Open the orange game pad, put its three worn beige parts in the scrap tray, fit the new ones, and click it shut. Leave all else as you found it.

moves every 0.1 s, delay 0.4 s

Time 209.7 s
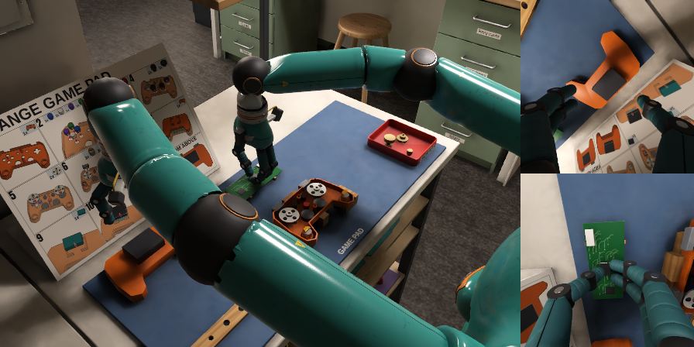C541 R494668445501600500575500434007t500488645i512511646m488512647e569607441 L445649395500600500400500505087t500553646i512448647m488448647e487592333

Rt500505500i500496500m500494500
Rt500505500i500496501m500495500
Ri500496500
Rt500503498i500499499m500497498 L500500500
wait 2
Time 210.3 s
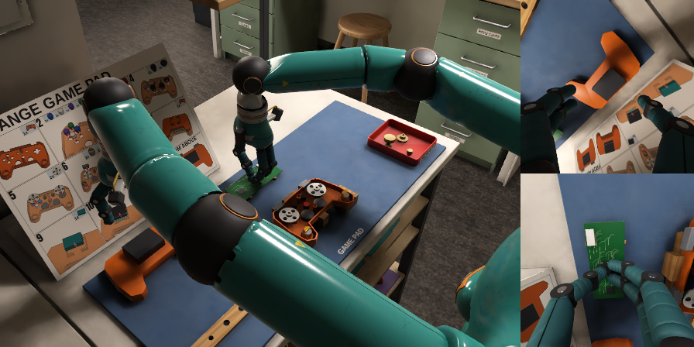C541 R494668445500600500575500434000t500491646i512508646m488507647e569607441 L445649395500600500400500505088t500553646i512448647m488448647e487592333

hold
R500497500 L500500500500503500500
R500492500 L500499500500507500500
R500481500 L500499500500512500500
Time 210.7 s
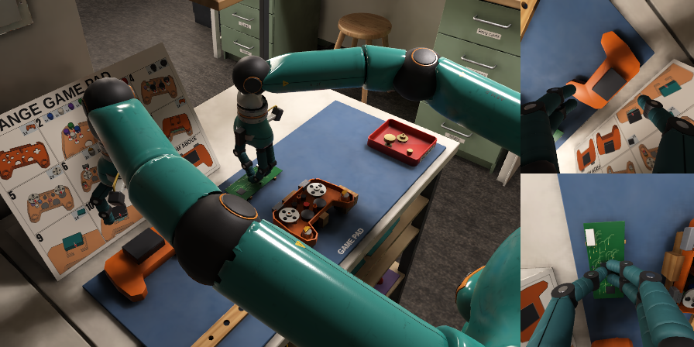C541 R494668445500600500575500434000t500492645i512507646m488507647e569607441 L445649395500600500400500505088t500553646i512448647m488448647e487592333

R501472500 L499499500500516500500
R505467496 L499500499500517500500
R510469490 L500501500500518500500
R520480481 L501501500500518500500
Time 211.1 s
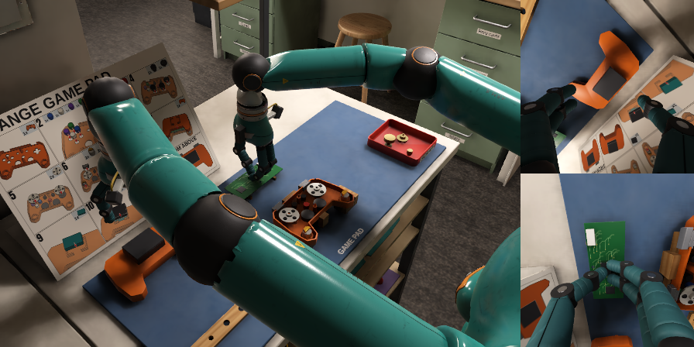C541 R495666445501600500576500434000t500492645i512507646m488507647e569606441 L445649395500600500401500512088t500553646i512448647m488448647e487592333

R530492474 L501500500500518500500
R537498470 L500500500500518501500
R539500468500499500500 L500500500500517500500
R538502468 L500500500500513500500
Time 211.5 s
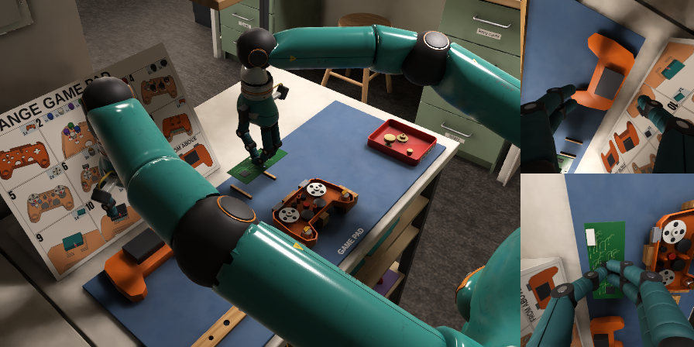C541 R498653442500600500575500434000t500492645i512507646m488507647e571599442 L445649395500600500408500538088t500553646i512448647m488448647e487593333

R533505471 L500500500500509500500
R522510480
R511514489e504501503 L500500500500501500500
R503514496
